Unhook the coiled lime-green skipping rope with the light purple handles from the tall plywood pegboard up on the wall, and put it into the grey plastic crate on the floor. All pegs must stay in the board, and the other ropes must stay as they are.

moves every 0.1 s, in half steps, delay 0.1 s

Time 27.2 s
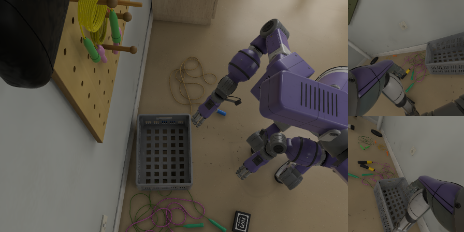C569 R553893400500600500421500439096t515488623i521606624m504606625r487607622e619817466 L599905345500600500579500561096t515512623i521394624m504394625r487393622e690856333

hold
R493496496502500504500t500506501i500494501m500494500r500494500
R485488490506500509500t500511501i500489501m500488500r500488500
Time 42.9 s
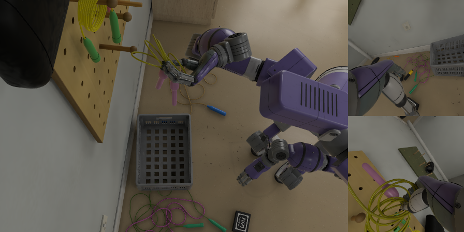C569 R506721373404478517481511402000t516540625i522551626m505551626r487547622e537784427 L599897333500600500579500561096t515512623i521394624m504394625r487393622e692856328

R498586477476512474500 L522474438e524496454
R499586478477512472500 L529480438e530492448
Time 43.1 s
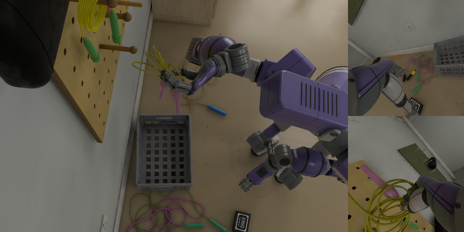C569 R506730371403489522477504403000t516540625i522551626m505551626r487547622e537787425 L601895327500600500580500561096t515512623i521394624m504394625r487393622e694856323

R497586482477512472500 L533484436
R497582486477512472500 L536486438
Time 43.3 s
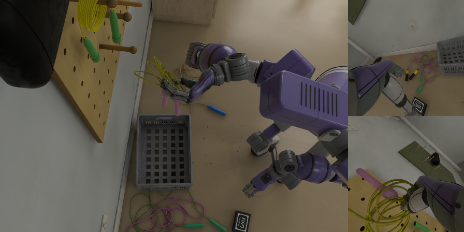C569 R506738370403498526474499403000t516540625i522551626m505551626r487547622e536789424 L604893321500600500580500561096t515512623i521394624m504394625r487393622e696855320

R497580486477512472500 L533486443
R498580485477512472500 L530488448
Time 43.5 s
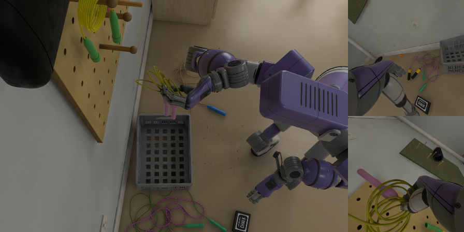C569 R505749368406513531468493405000t516540625i522551626m505551626r487547622e536795421 L609891313500600500580500561096t515512623i521394624m504394625r487393622e702852313

R497580486479512470500 L523490460
R496580491480512471500 L518494471e516486470
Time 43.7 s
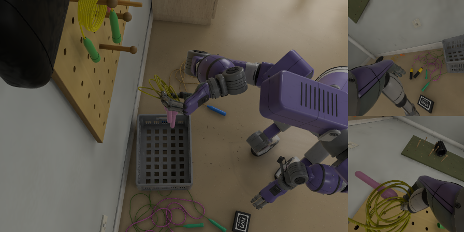C569 R505757367408523533464489407000t516540625i522551626m505551626r487547622e536797420 L611890309500600500580500561096t515512623i521394624m504394625r487393622e704851311

R497580493480512471500 L510496485
R497582493479512470500e512536500
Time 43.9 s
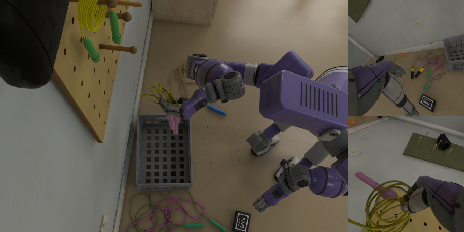C569 R505768366414538535458486410000t516541625i522551626m505551626r487547622e537803418 L613890307500600500580500561096t515512623i521394624m504394625r487393622e706849307

R496584495477514472500e517532515
R494586499479514473500e519536519
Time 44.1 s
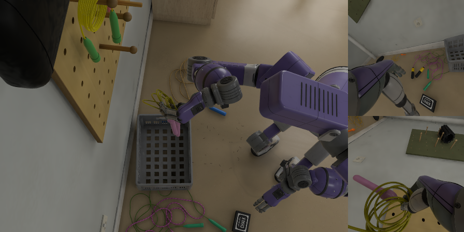C569 R505775365419548535453484413000t516541625i522551626m506551626r487547622e538805419 L613889307500600500580500561096t515512623i521394624m504394625r487393622e706849307

R494590501479514473500
R493596503478514475500
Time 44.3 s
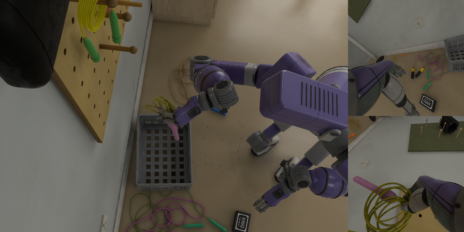C569 R504788365428560535445482418000t516541625i522551626m506551626r487547622e541812422 L613890307500600500579500561096t515512623i521394624m504394625r487393622e706849307

R494598506478516475500
R495602508479518473500
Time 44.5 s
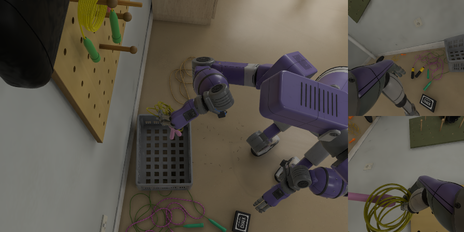C569 R504796366434567534441481422000t516541625i522551626m506551626r487547622e543815423 L613889307500600500579500561096t515512623i521394624m504394625r487393622e706849307

R495602508478518475500
R495600511480518476500
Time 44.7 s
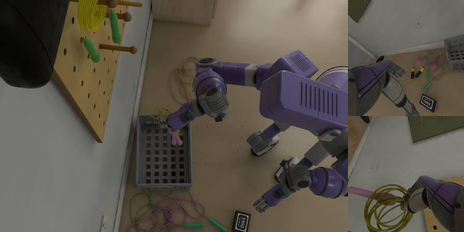C569 R504808367444576532434481428000t515541625i522551626m506551626r487547622e547821425 L613889307500600500579500561096t515512623i521394624m504394625r487393622e706849307

R497602512480518476500
R497600512480518476500
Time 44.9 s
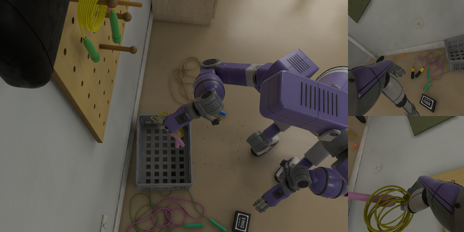C569 R504819368453583529427482434000t515541625i522551626m506551626r487547622e553827427 L613889307500600500579500561096t515512623i521394624m504394625r487393622e706849307

R499604513480520476500
R499604516480520476500
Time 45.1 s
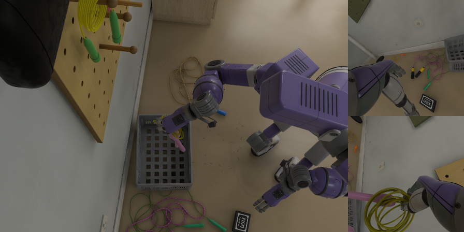C569 R504830369463590525421485440000t515541625i522551626m506551626r487547622e558832428 L613889307500600500579500561096t515512623i521394624m504394625r487393622e706849307

R500602519480518478500m499488493
R501602522479518477500
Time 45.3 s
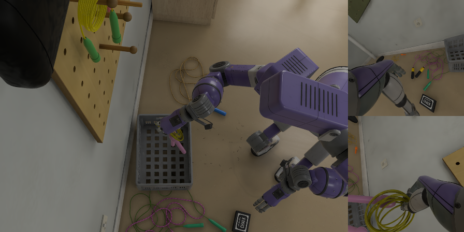C569 R504842371473594521416488447000t515541625i522551626m505551626r487547622e565838429 L613889307500600500579500561096t515512623i521394624m504394625r487393622e706849307

R500602523479518477500
R500600523480518478500m503491495
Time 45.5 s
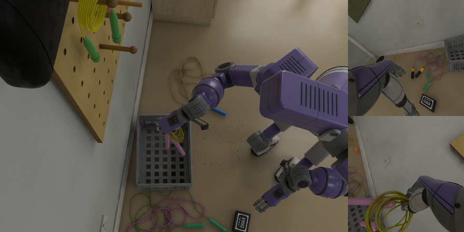C569 R504853373483597515412491454000t514541625i522551626m502549624r487547622e572842431 L613889307500600500579500561096t515512623i521394624m504394625r487393622e706849307

R502592523481516481500
R502578520483512485500
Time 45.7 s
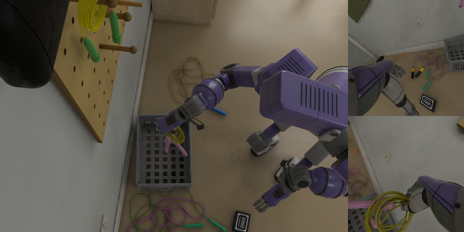C569 R505864375491599508408495460000t514541625i522551626m502550625r487547622e578845431 L613889307500600500579500561096t515512623i521394624m504394625r487393622e706849307

R501560517489510488500
R500540512491508492500
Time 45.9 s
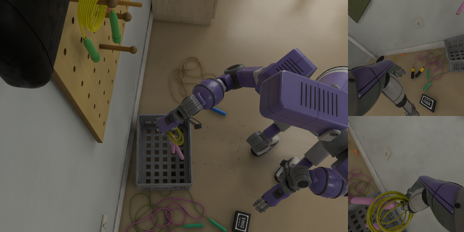C569 R505873377498600502406499465000t514541625i522551626m503550625r487547622e584848431 L613889307500600500579500561096t515512623i521394624m504394625r487393622e706849307

R500522504m502489494
hold
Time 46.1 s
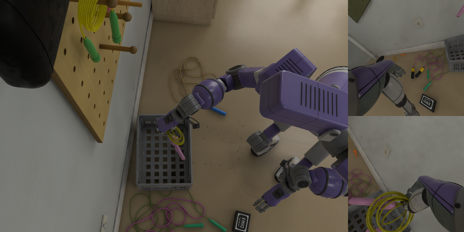C569 R505876378500600500406500467000t514541625i522551626m503550625r487547622e585848431 L613889307500600500579500561096t515512623i521394624m504394625r487393622e706849307

hold
hold
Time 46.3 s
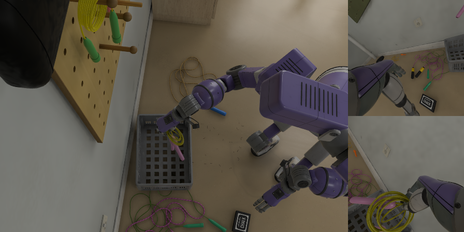C569 R505876378500600500406500467000t515542625i522551626m504551626r487547622e585848431 L613889307500600500579500561096t515512623i521394624m504394625r487393622e706849307

hold
hold
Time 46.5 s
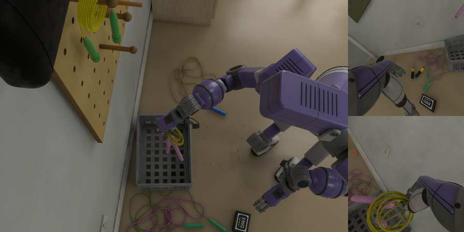C569 R505876378500600500406499467000t515542625i522551626m504551626r487547622e585848431 L613889307500600500579500561096t515512623i521394624m504394625r487393622e706849307

hold
hold
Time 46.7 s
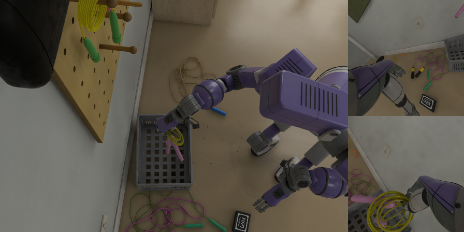C569 R505876378499600500406499467000t515542625i522551626m504551626r487547622e585848431 L613889307500600500579500561096t515512623i521394624m504394625r487393622e706849307

hold
hold
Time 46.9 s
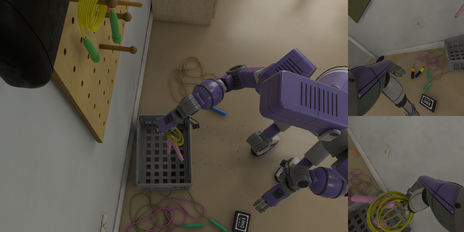C569 R505876378499600500406499467000t515542625i522551626m504551626r487547622e585848431 L613889307500600500579500561096t515512623i521394624m504394625r487393622e706849307

hold
hold
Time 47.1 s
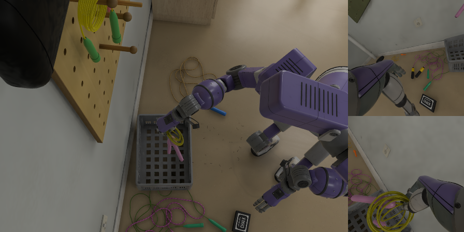C569 R505876378499600500406499467000t515542625i522551626m504551626r487547622e585848431 L613889307500600500579500561096t515512623i521394624m504394625r487393622e706849307

hold
hold
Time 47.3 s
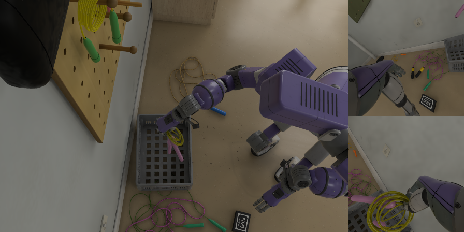C569 R505876378499600500406499467000t515542625i522551626m504551626r487547622e585848431 L613889307500600500579500561096t515512623i521394624m504394625r487393622e706849307

hold
hold
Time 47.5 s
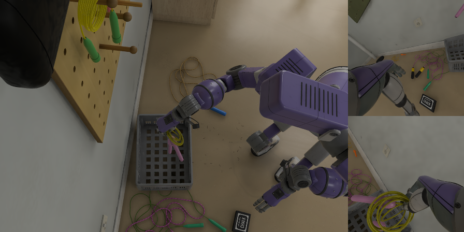C569 R505876378499600500406499467000t515542625i522551626m504551626r487547622e585848431 L613889307500600500579500561096t515512623i521394624m504394625r487393622e706849307

hold
hold
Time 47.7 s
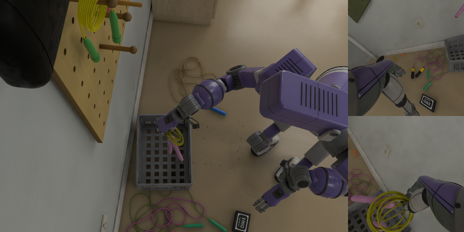C569 R505876378499600500406499467000t515542625i522551626m504551626r487547622e585848431 L613889307500600500579500561096t515512623i521394624m504394625r487393622e706849307

hold
hold
hold
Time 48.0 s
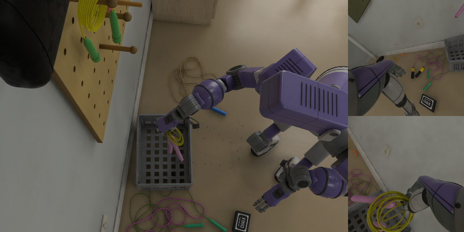C569 R505876378499600500406499467000t515542625i522551626m504551626r487547622e585848431 L613889307500600500579500561096t515512623i521394624m504394625r487393622e706849307

hold
R499504502 L500508500e501506513
R499518502501500498500e497516501 L500520500e505518534
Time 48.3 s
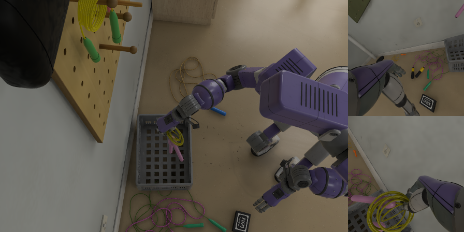C569 R505876378499600500406499467000t515542625i522551626m504551626r487547622e585848431 L613890307500600500580500561096t515512623i521394624m504394625r487393622e707850308

R499532502e493530503 L501532498e505532548
R500544500e494540506 L500544500e505540553
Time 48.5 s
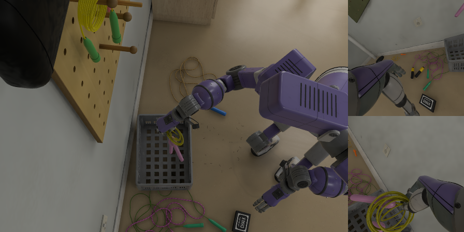C569 R505878378500600500406500467000t515542625i522551626m504551626r487547622e585850431 L613891307500600500579500561096t515512623i521394624m504394625r487393622e707851310

R500554500e499544506 L500554500e503542552
R500554500e500542504 L500552500500500500500e501538543
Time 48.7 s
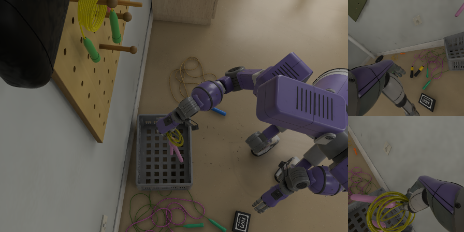C569 R505884378500600501406500467000t515542625i522551626m504551626r487547622e584856432 L613898307500600500580500561096t515512623i521394624m504394625r487393622e708857318

R500546500e498540503 L500546500e499536535
R500538500e496538502 L500538500e499534528
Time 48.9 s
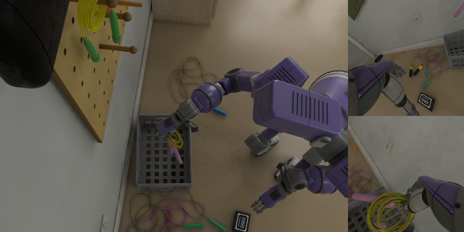C569 R505889378500600500406500467000t515542625i522551626m504551626r487547622e584859432 L613902307500600501579499561096t515512623i521394624m504394625r487393622e708859320

R500538500e495538504 L500538500e497534527
R500540500e497538505 L500540500e497532527
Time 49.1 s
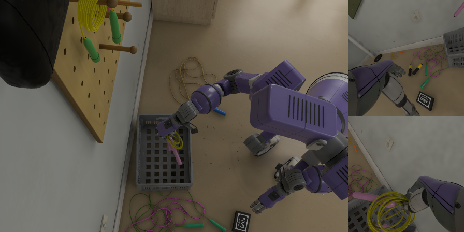C569 R505893378500600500406500467000t515542625i522551626m504551626r487547622e584863432 L613907307500600500580500561096t515512623i521394624m504394625r487393622e708863323

R498538499e498536503 L498542499e496530528
R498536499e499532502 L500540500e496526528
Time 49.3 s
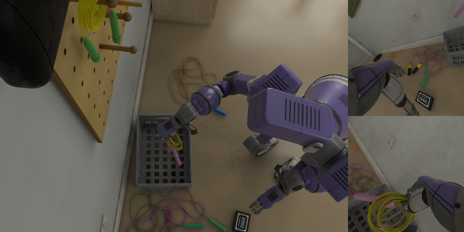C569 R505897378500600500406500467000t515542625i522551626m504551626r487547622e584867433 L613911307500600500580500561096t515512623i521394624m504394625r487393622e707867326

R500536500e501530503 L500538500e496522528
R500536500e502526504 L500536500e497518531
